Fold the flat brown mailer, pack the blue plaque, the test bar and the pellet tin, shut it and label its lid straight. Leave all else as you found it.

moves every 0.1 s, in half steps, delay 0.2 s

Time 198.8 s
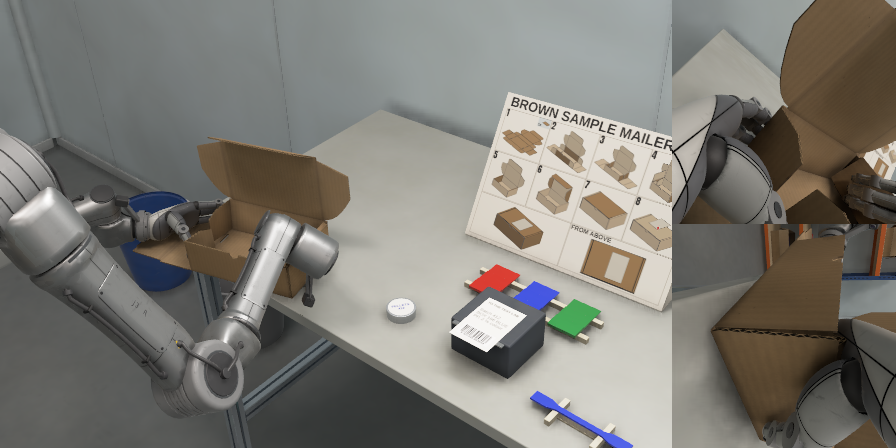C535 R466758590537565567413499549026t515529634i525573635m507570635r488571631e433718468 L417756613583517446445500416104t507524626i525373624m507374626r488372622e292729569

R498498500t501508498i499495499m500497499r500495500 Lt498489505i500508505m500506504
R500498500t501517495i499490497m500495498 Lt498494502i500505503m500503502
R502498500500498500500t502526491i498485495m500493497 Lt498503498i500498499m500496498r500498499
R504498498502496500500t502527490i498485495m500492497 Lt498515493i500488494m500488493r500493495
R504498496502496500500t501522491i499488496m499491497r500495498 Lt498517491m500490495r500496498
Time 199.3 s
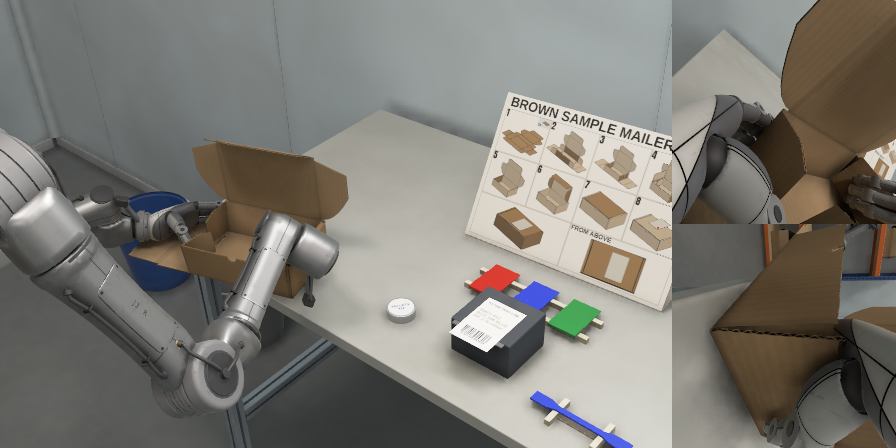C535 R466758590536565567413499549019t516534633i525570635m507568635r488567631e433718468 L417756613583517446446500416104t508513631i524381629m507381630r489375624e292729569

R504498496500496500500t500519493i499490497m499491497r501492497 Lt499510496m500494497r500497498
R504498498t500519492i499490497m499491497 Lt500506495i500495496m500495496r500496496
Rt500521491i499490497m500491497r500494498 L498500496500498500500t500506493i500493493m500492493r500493493e496500506
R500498498502498500500t500522491i499489497m500491497 L496500492500496500500t499509491i500490491m500491491r500493493e490500501
R498498498t500522490i499489496 L497500488500494500500i500491492m500492492r500492493e488500497
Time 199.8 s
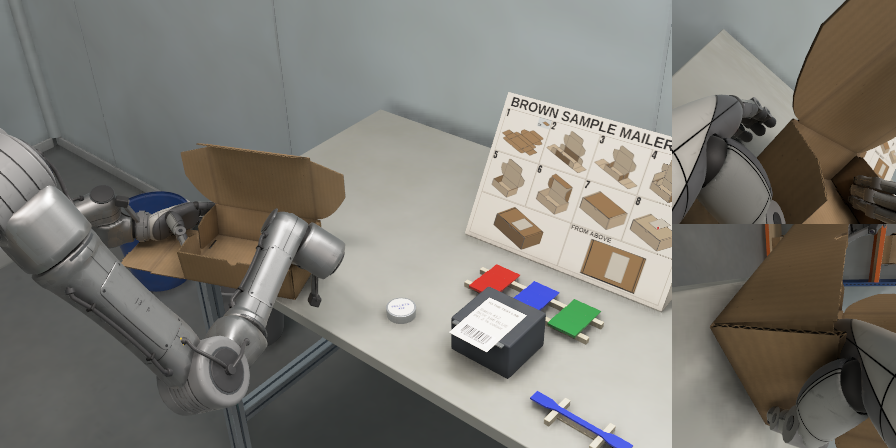C535 R467758589534565568411499546005t517542632i524562633m506564634r489565631e435717468 L417756613583517446446500416104t506530624i524369622m507368623r489368619e292729569

Rt500523490m499490496 L497498486500492500500r500494494e488500493
Rt500524490i498489496 Lr500496496e492500496
Rt499524490
Rt499524490
Rt499524490
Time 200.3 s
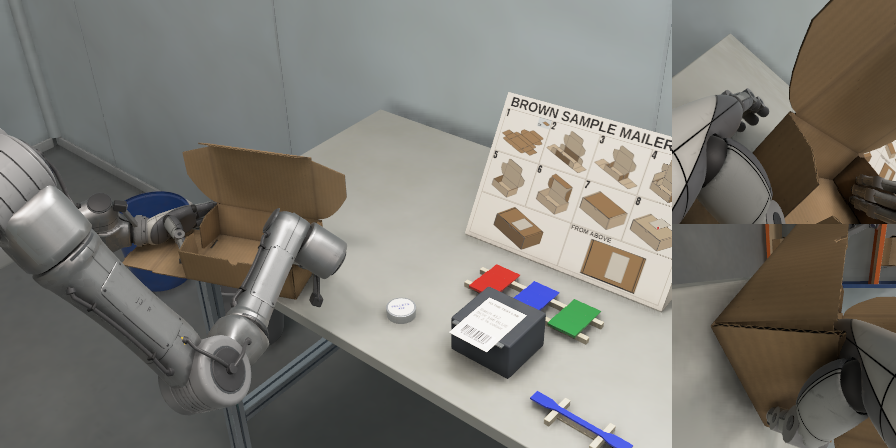C535 R468757589534565568411499545004t517541632i524561634m506563634r488564631e436717468 L416756611585518450450500414104t506539615i525357612m507358613r488358609e289729568

Rt498523490i499489496 L498498498
R498502500t497519493i500492497m500492497
R498508500t496515494i500494498m500493497r500497499
R498512500t496513495i500496498
R500516500t495511496i500497499m500494498
R500516500t495511497i500498500m500495498
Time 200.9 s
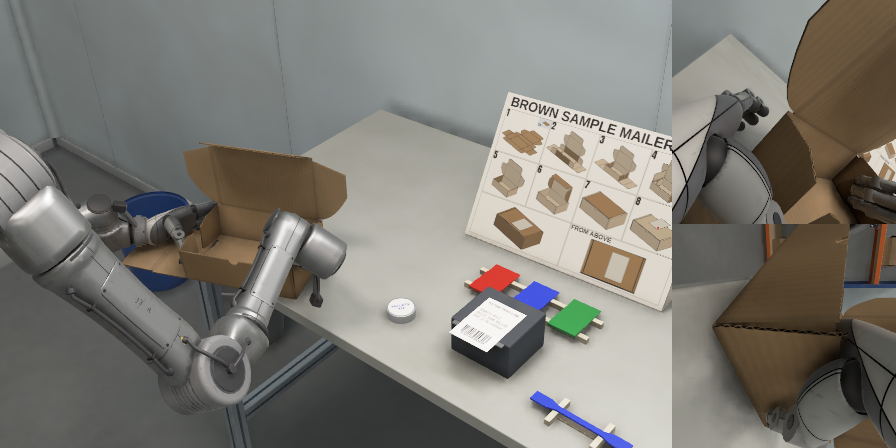C535 R468758589534564568411499545005t517541633i524561634m506562635r488564631e436717468 L416756611585517450450500414104t506539615i525357612m507358612r488357608e289729568

Rt495510497i500499500
Rt501513496i499496498m500496499r501500500
Rt501513496
Rt501511497i499496499
R500518498t500509497i500497499m500497499
R500522500t500508498i500498500r499500500
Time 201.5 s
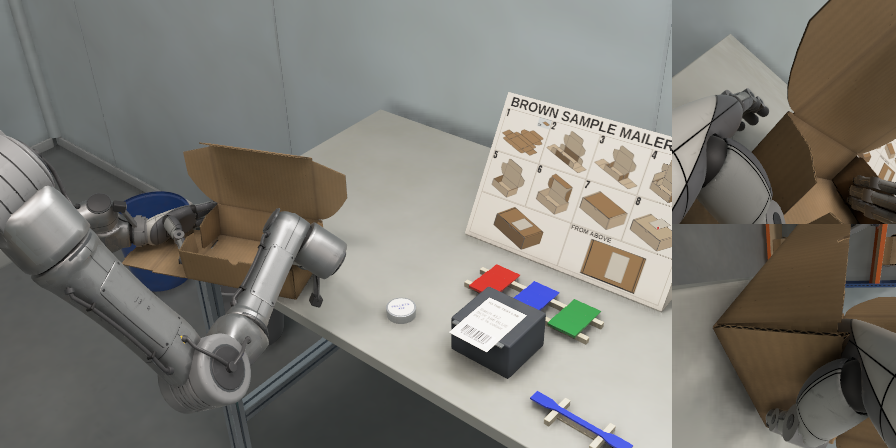C535 R467758590534565568411499545005t517540633i524561634m507562635r489564631e436717469 L416756611585517450450500414104t506539615i525357612m507358612r488357608e289729568

R500524500t500508498
Rt500507498
Rt500507498
Rt500507498i500499499m500498499
Rt500507498
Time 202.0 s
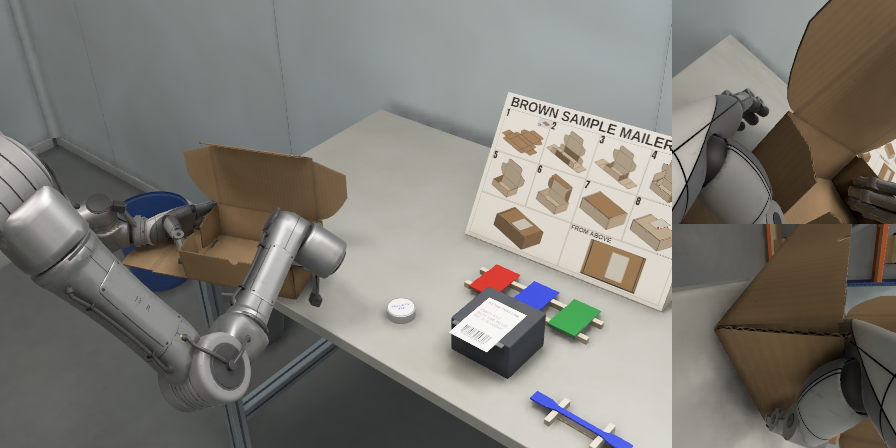C535 R467759589534567567411499546006t517540634i525561634m507562635r488564631e436717469 L416756611585517450450500414104t506539615i525357612m507358612r488357608e289729568

Rt500506498
Rt500506498
Rt500506498
Rt500507498
R502514498t501516494i499494498m499495498
R502506498t503526489i498488496m499492497r501498499
R500500498t503528487i498486495m499491496r501497499 L482496507
R500492498t503528487 L455490516
R500490498t503528487i498486494m500490496 L439480509506498496500
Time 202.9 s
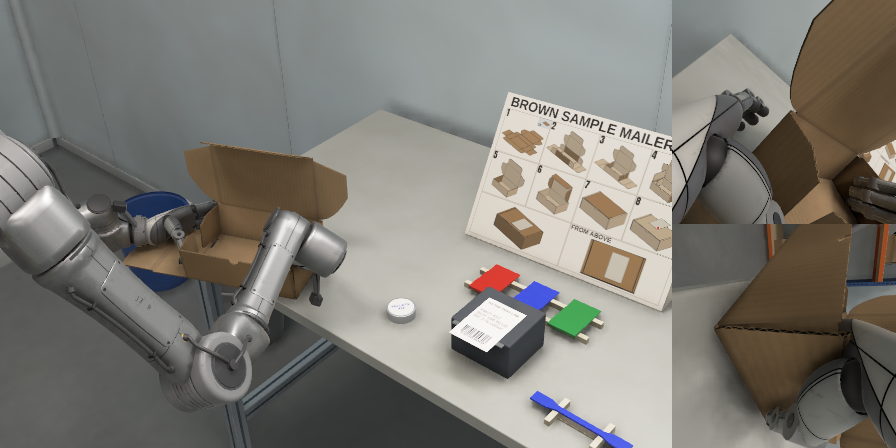C535 R468759589534567566411499546004t517541633i525561634m506562635r489564630e437717469 L416756611585517450450500414104t506539615i525357612m507358612r488357608e289729568

Rt503528487 L438472491517496491500
Rt503528487i497487494 L445466473525496487500
Rt503529487 L456464460529496486500
Rt503529487 L463464452531494484500
Rt503529487 L465466450531494484500
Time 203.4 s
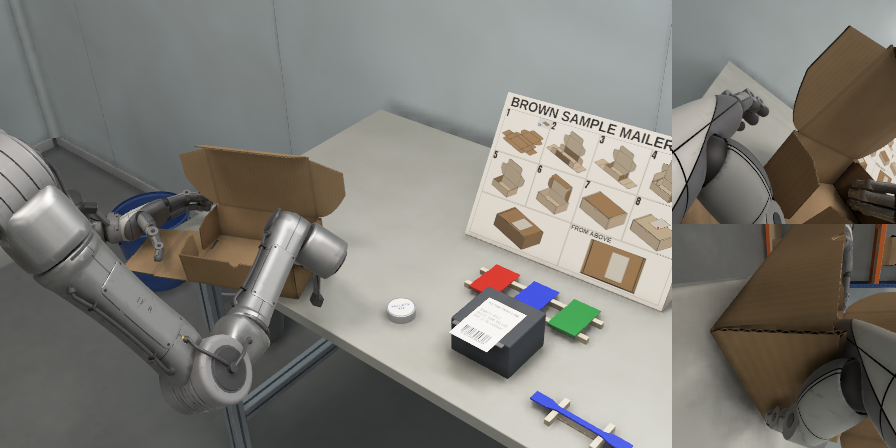C535 R468758589534565568411499545004t517541633i524560634m507562635r489564630e436717468 L402750610587519455453514413104t506539615i524357612m507358612r488357608e276727564

Rt503529487 L465466450531494484500e490500421
Rt503529487 L465466452531496484500e487496435
Rt503529487 L474476467523498487500e492496458
Rt503529487 L489488485e501498482
Rt503529487 Le504500498
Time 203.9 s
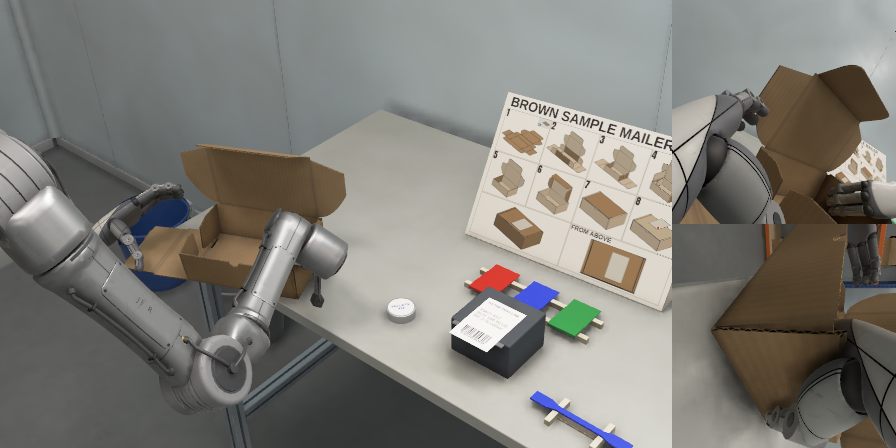C535 R468758589534564569411499545004t517541633i524560634m507562635r489564630e436717468 L393742599592518466461543419104t506539615i524357612m507358612r488357608e270727546

Rt503529487
Rt503529487
R498498500t503529487 Lt500499501i500502503
Rt503529487 Lt501493507i501508509m500505506r500502503
Rt503529487 Lt501484512i501519517m500512512r500508509
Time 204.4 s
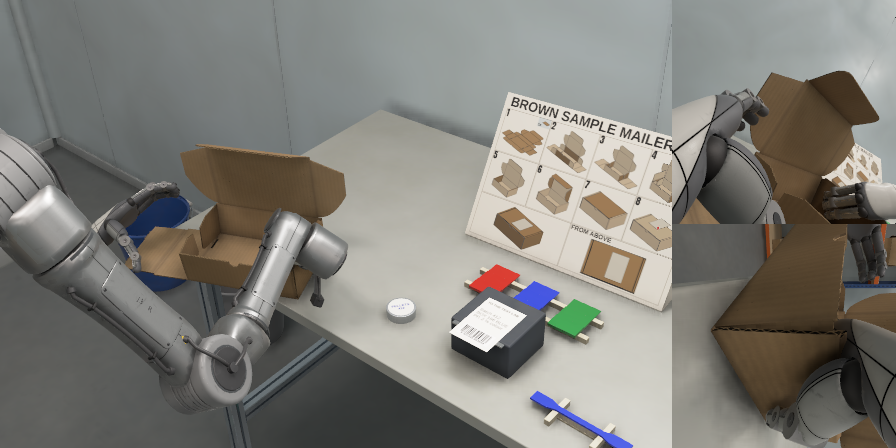C535 R468758589534565568411499545004t517541634i524560634m507562635r489564630e436716468 L393741598592517465461545420104t506539615i524357612m507358612r488357608e270727543

Rt503529487 Lt503476515i500525518m500521518r500516515
Rt503529487r499498500 Lt502480511i500521513m500522516r500525518
Rt503529487 Lt502487506r500518512
Rt503529487 Li500505502m500509504
Rt503529487r500497499 Lr500505503
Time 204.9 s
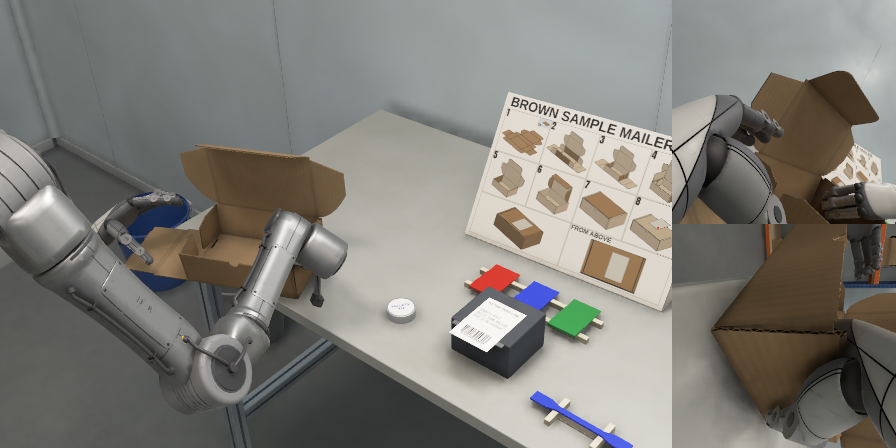C535 R468758589534565569411499545004t517541634i524560634m507562635r488564631e436716468 L393741598592517465461545420104t508512632i525385634m507383634r489381628e270727543

Rt503529487 Lt500498501i500502501m500503501r500505502
Rt503529487 L510502493500498500500m500502500e504502506
Rt503529487 L529504484t500499500m500501500e507504516
Rt503529487 L541506478500498500500t500499500r500502500e517506515
Rt503529487 L543508476500496500500t500494502i500503501m500503501r500503500e528506504
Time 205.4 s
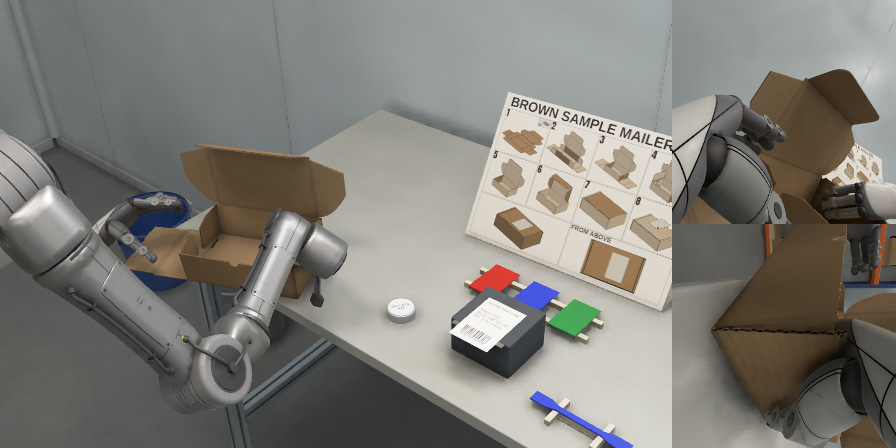C535 R468758589534565569411499545004t517541634i524560634m507562635r488564631e436717468 L395742597592517466462545419104t509509633i525389635m507388635r489388631e270727544

Rt503529487 L545508478t500499500i500499500m500502500r500502500e534508496
Rt503529487 L545506480t500497501m500501500r500503500e538510498
Rt503529487 L535504490502502500500t500490502i500503501m500502500r500503500
Rt503529487i499488495 L518504501504502498500t500499500i500499500r500502500
R496498500500502500500t503529487 L503502510504504498500i500501499m500505500r500502500
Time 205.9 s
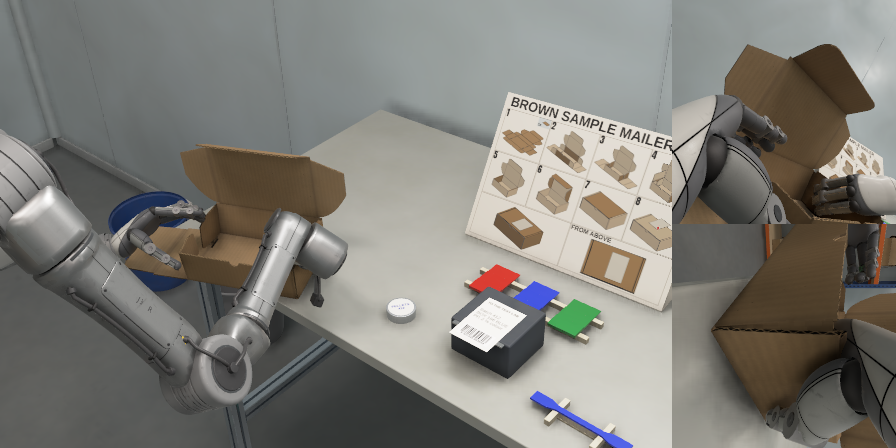C535 R468758589534565569411499545004t517541634i524560634m507562635r488564631e436717468 L407744592593517468463545419098t509505634i525391636m507390635r489391631e277729544

R494498498t503529486 L499500514502506500500t499507498i500500499r500502500e500500534
R494498498502502500500t503529486 L499498518502510500500i500499499e495498550
R494500498502504500500t503529486 L499498520500510500500e499498548
R494500498t503528487 L497500520500510500500e502500542
R492500496502502500500t503527488i498489496 L497500520500510500500t500493502i500494499m500501500r500502500
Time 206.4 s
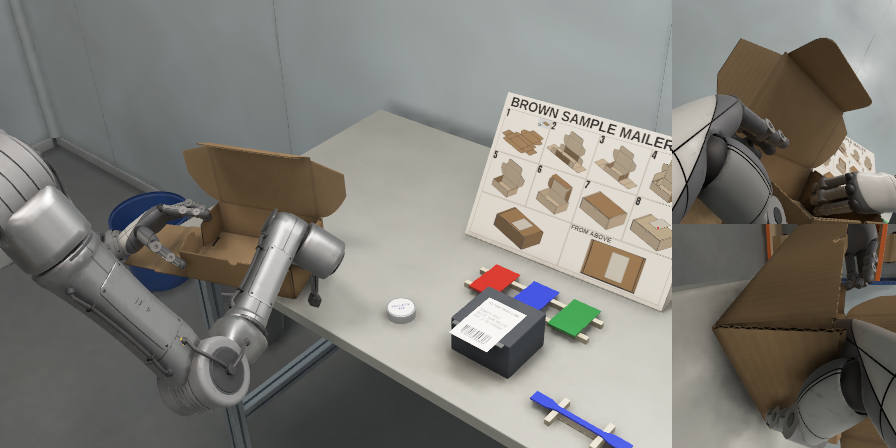C535 R468758589535565568412499547004t517541634i525560634m507562635r488563631e435717468 L408744595591517463459547422096t509508633i525397637m507395635r489394631e280729550

R492498496502502500500t503529486i498488495 L499500518502510500500t501480503i500501500m500505500
Rt503529486 L501500518502510500500t501469503i499509502m500508500
R490500497504500502500t504530486 L501500518500512500500t501470501i499511502m500507500
R488500495504500502500t504530486r500498500 L503498520500510500500t500483500i500505501r499502500
R486498495504500500500t504531486m500494497 L505498520500510500500t499492499i500499499r499505501
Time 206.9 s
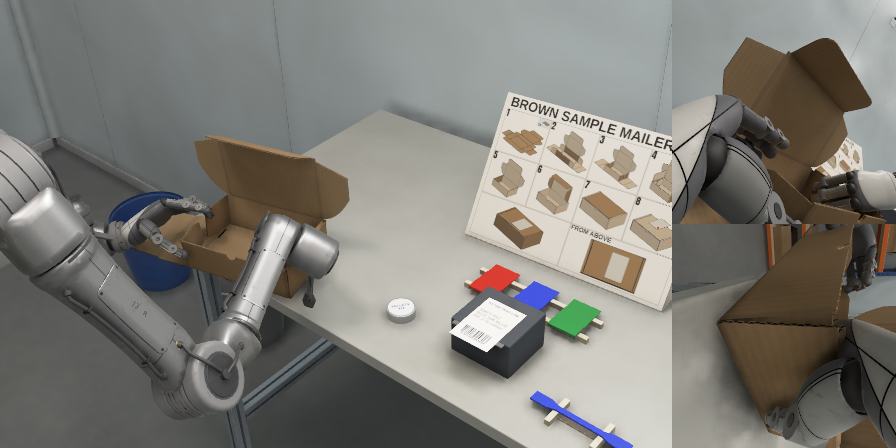C535 R467758589538565566414500551004t517540634i524559634m506560634r488561630e433718467 L408745599587518455452547426076t511494636i524401638m507402635r490395631e280729559

R486498495504502500500t504531485i498490495r500498500 L505498520500510498500t499498499i501496499r499507501
R488498497504504500500t504531485r500498499 L505500520500510498500t498501499i500495498m500499500
R488498497506504500500t504532485e478512499 L505498520500510500500t499502500i500494499m500498500
R488498497506504500500t504532485m499495497 L503498518498510500500t499503500i500495499m500497500
R488500497506504500500t504531485 L503498518498510500500t499502500i501496499
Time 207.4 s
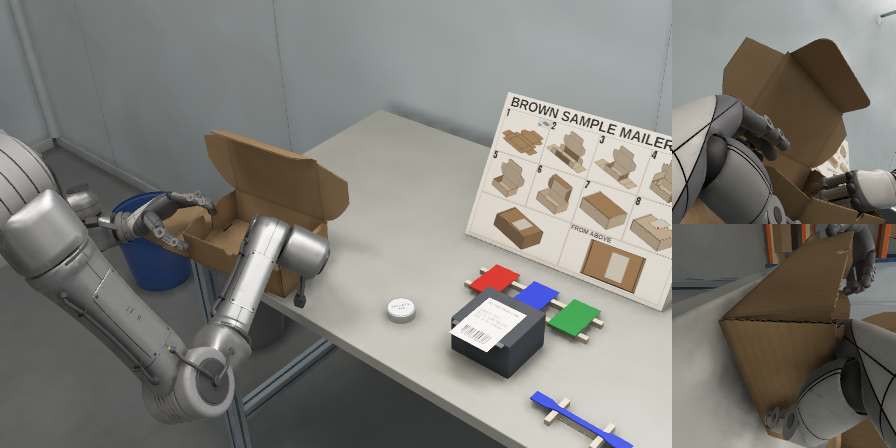C535 R466757588543566562417500557004t517539634i524559634m507559634r488559630e430720467 L409745604583517446445548431077t511495635i524400637m507403635r490400631e283728568

R490500497506502500500t504531485 L501498512t499501499i500497499
Rt504531485 L502498506t500501499m500499500
Rt504531485 Lt500501500
R494500498504496500500t504531485 Li500499500
Rt504531485 Lt500499500
Rt504531485 Lt500499500
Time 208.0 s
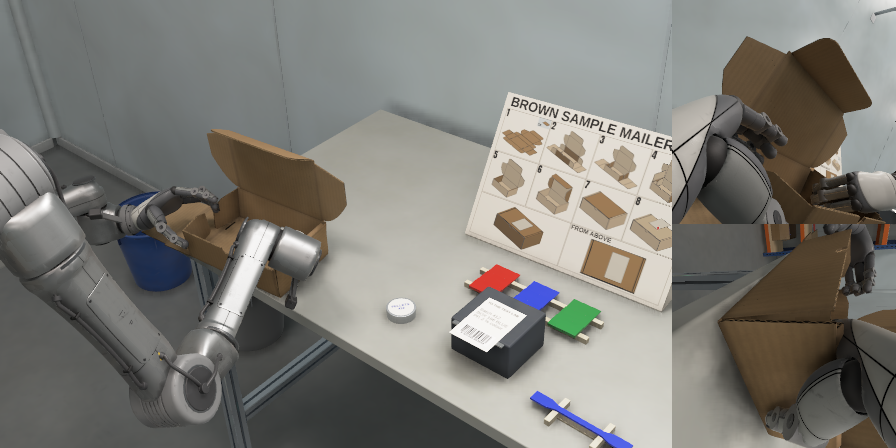C535 R465757588546565560421500561004t517540634i524560634m506560634r488560630e424723467 L409744607580517442442547434088t510501634i524393636m507400635r490402632e285727574

Rt503527489i499490496m500495498r500499500
Rt501513495i500496498m500498499
Rt500500499i499500500m499500500r500500499 L498496498
Rt500500499i500501500m500501500r500501500 L498496496
Rt500501500 L496494496r499500500
L496494494t500501500m500495500r499493500
Rt500502500i500501500m500502500r500502500 Li500502500r500495500
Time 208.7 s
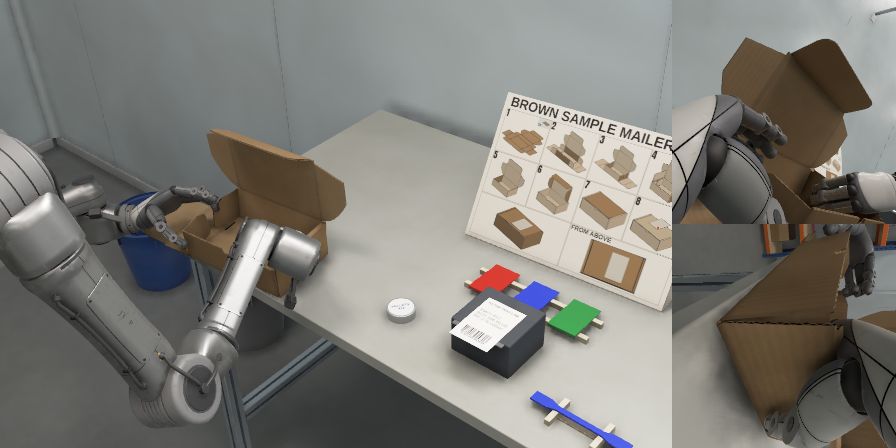C535 R465757588545565561420499560009t516536634i524561634m506561635r488561630e424723467 L409744607580517442442547434089t510501634i524393636m507400635r489402632e285727574

Rt500497499i500505500m500506500r500506500 L498498496t500501500r500494500
Rt499495499i500509500m500508500r500507501
Ri500510500m500505500r500506501
Rt500498500i500508501m500502501
Rt500502500i500502501r501500500
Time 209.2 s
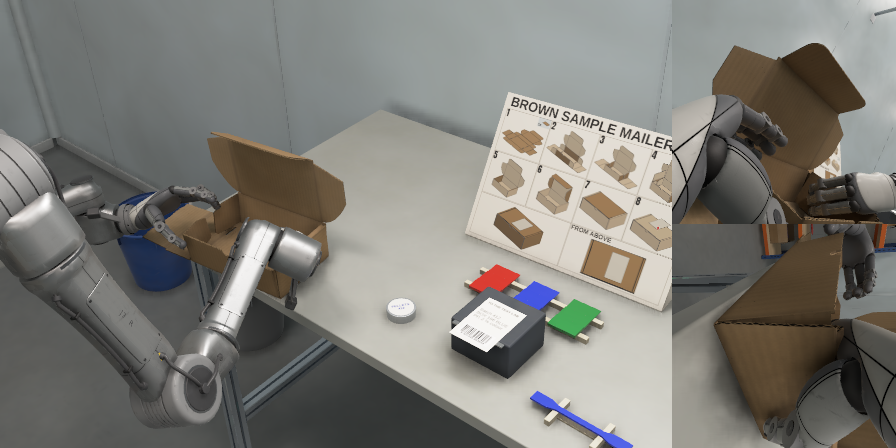C535 R465757588545565561420499560021t515531634i524570634m506568635r488567631e425723466 L408743607580517442442547434091t510503634i524395636m507396635r489394632e284727573

Rt501508499i500496500m500499500r500497500
Rt501514497i500491499m500497499 Lt500502500i501499500m500498500r500499500
Rt501515496i500491498m500496498 L504500500498500502500i501498500m500497500r500498500
Rt500511497i500494498 L508502502496500504500m500498500
Rt500508498i499497499m500497499r500499500 L510504505494500506500t500503500i500497500m500497500r500497500
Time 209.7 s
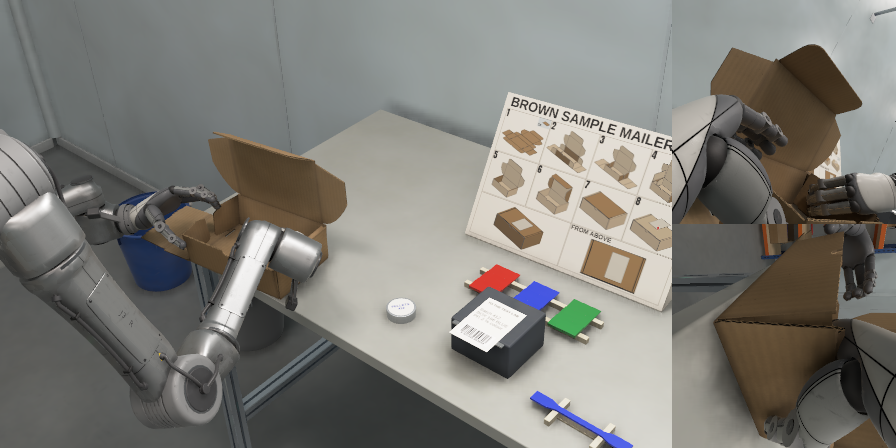C535 R465757588545565562420499560018t516535634i525570635m506568635r488566631e425723466 L409743606580517442442547434093t510504634i525394636m507394635r489394632e284727573

Rt500505499i500499500m500499500 L510504505492500508500t500501500i500499500m500501500r500499500
Rt499504499i500500501 L508504502492500506500t500496501m500501500r500503499
Rt499503499i500501500m500501500 L506504500494500504500t500489502i499504501m500503500r500506499
Rt499502500i500501500m500501501 L504506498t501480502i499508501m500504500
Rt499502500 L502506498498498502500t501473502i499513502m500507500r500502500
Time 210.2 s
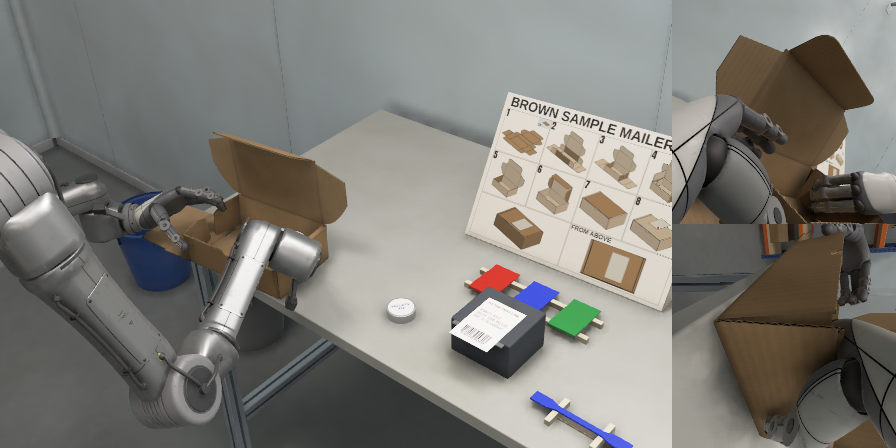C535 R465757588545565561420499560018t516534634i525570635m506567634r488565631e425723466 L411745607578517440439539431098t509507634i525392636m507393635r489394631e285726577

Rt500502499 L500504498498498502500t500474500i499513501m500507500
Rt500502499 L500502500498500504500t500475498i500512501m500506500
Rt500503499i500501500 L500502500498500502500t499481497i500509500m500508499
Rt500505499 L500502500498500502500t501477492i500519495m500518498r500504500
Rt501508499i500499500 L500502500t497519499i501497497m500504500r500511500
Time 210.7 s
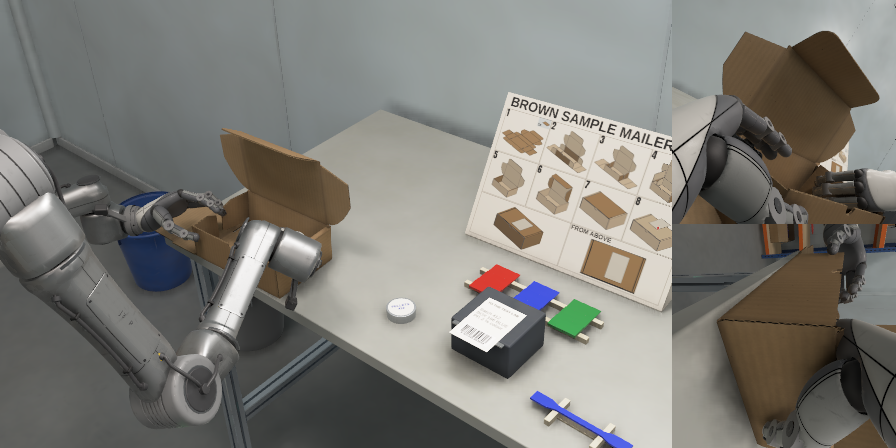C535 R465757588545565561420499560024t515529634i525571635m506568635r488565631e425723466 L411746607578518440438537430052t514475635i524410638m507403635r489397631e285726577

Rt501509498m500499499 Lt495531500i501487499m500495501r500508500
Rt501509498 Lt494537499i501481501m500488501r499502501
Rt500507499 Lt497519498i500491500r500496500
Rt500506499 Lt500501500m500496500r500495500
Rm500500501 Lt501493501
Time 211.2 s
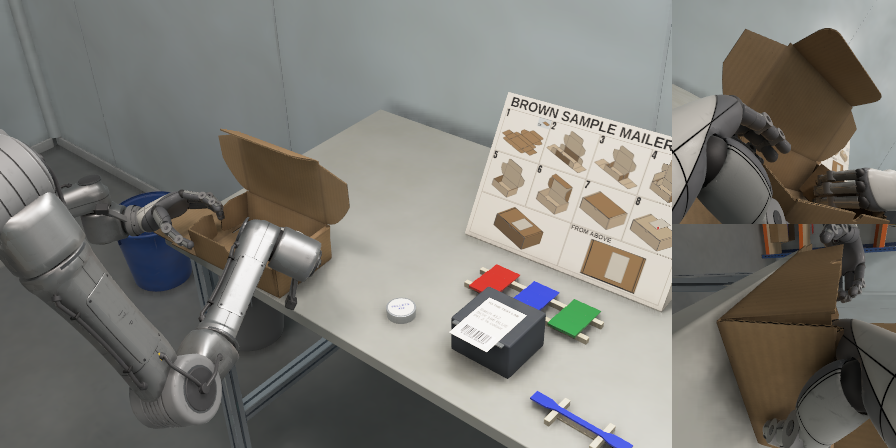C535 R465757588545565561420499560023t515531634i525572635m506568635r488565631e425723466 L411747608578518440438536430084t510504633i525403636m507403635r489404632e285726577

Rt501505499 Lt501493501r499496500
Rt501504499i500499500m500501500 Lt500498501i500499500m500499500r499496500
L500476504498500502500t500499500
Rt501504499 L501446510498502504500m500501500r500499500e473478551
L509438521498504508500t500501500m500501500r500503500e476466579
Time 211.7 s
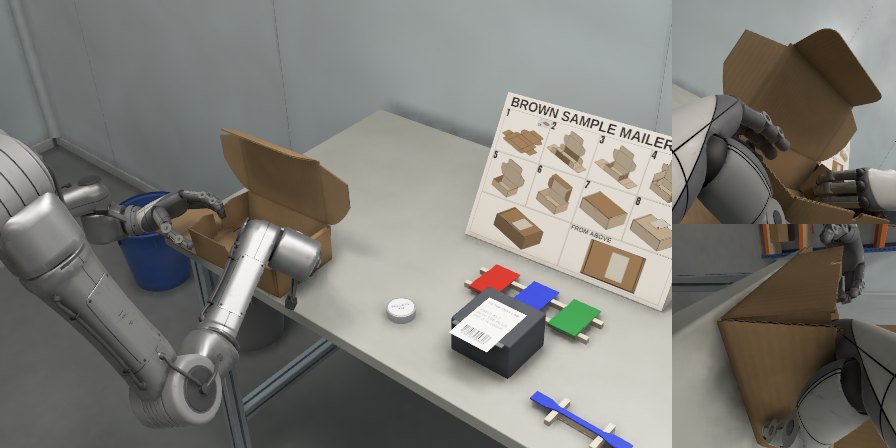C535 R465757588545565561420499560024t515530635i525572636m506568635r488565631e425723466 L411747608578518440438535430079t511497634i525402636m507402635r488400632e285726577

Rt501504499 L518454531497506512500t500493501i500504500m500503500r500507500e493460590
Rt501505499 L522474531497504510500t501482500i500510500m500505499r500507500e508466575
Rt501506499m500499500 L519490525500502508500t501474498i499514500m500508499e513478549
L515500517500500506500t499505499i500499500m500501500r500501500e514486529
Rt501505499 L513500515502498504500t498511500i500497500m500502501r500503500
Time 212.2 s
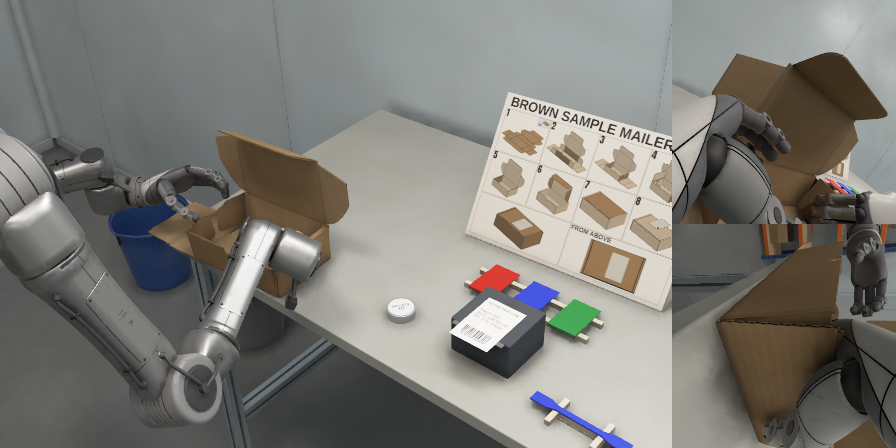C535 R465757588545565561420499560023t515531634i525573636m506569635r488565631e425722466 L415736614575522437434529431062t513486634i525409636m507406635r488406631e281718594

Rt501503499 L513502515502498504500t499509500i501500499m500504500r500506500
L515502515502498506500t501496500i500507500m500509500r500509500
L511508511t501491500i500509500m500510500r500505500
L506516502500500502500t501495500i500505500m500505500r500505500
L500518496t501496500i500505500m500504500r500504500
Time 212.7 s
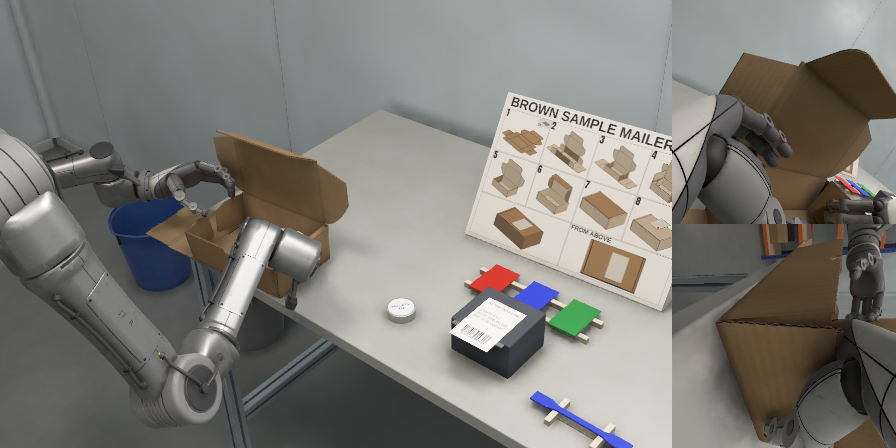C535 R465757588545565562420499560022t515532634i525573636m506568635r488565631e425722466 L419737618574526438433526430057t512487634i525414636m507414635r488414632e284715601

Rt501504500 L498512498t501496500
L498506500i500502500
L500504498t500497500i500502500m500501500
Rt501503499 L500506498t500501500i500500499m500499500
Rm500501500 L500506500t500499500i500499500m500499500
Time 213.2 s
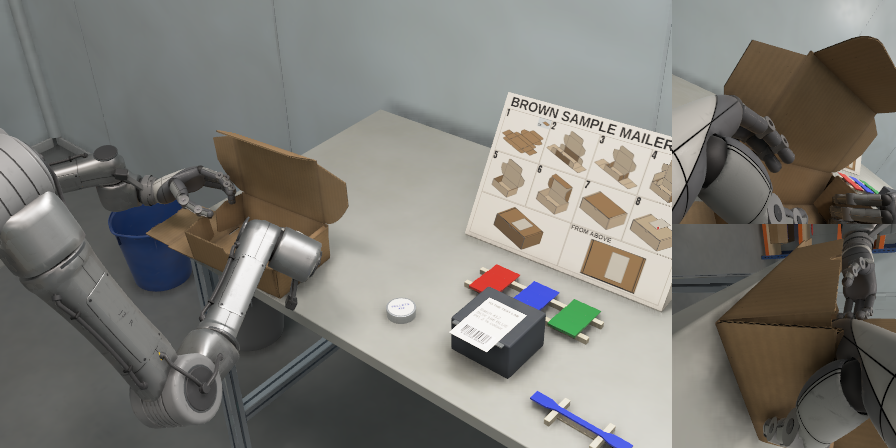C535 R465757588545565562420499560022t515532635i525572636m506568635r488565631e425722466 L419741619574526438433526430044t514480634i525420636m507420635r488419632e287717599

Rt500502499 Li500499500
hold
Rm500499500
Rt501503500 L500500498r499501500
Rt501504499
hold
Rt501503500
Rt501502500 L496498496500498500500
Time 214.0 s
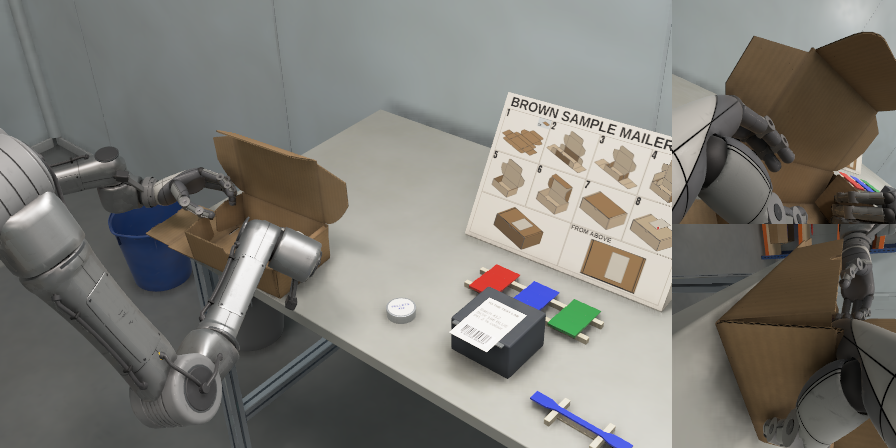C535 R465757588545565562420499560022t515532634i525573636m506569635r488565631e425722466 L419742619574526438433526431043t514479634i525420635m507419635r489419632e287717598

L492496492500496500500
L491494487498494500500r499501499
L491492487498494502500
L493494490
Rt500501500 L496500494
L498508496r501500501
